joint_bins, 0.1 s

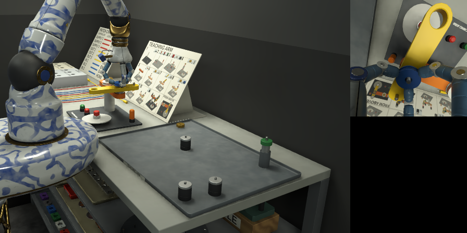R joints -27 31 18 97 -10 55 -35, 416 315 149, -2 0 -100, 10 99 0, 36, tips 0 -26 132, 22 13 132, -22 13 132. Torso joints 590. Base. Camera -82 -987 499, 47 82 -32, 87 -49 3

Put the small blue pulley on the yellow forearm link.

128 129 128 128 128 127 128 38 128 128 128 128 128 128 128 128 128 128 128 128 128
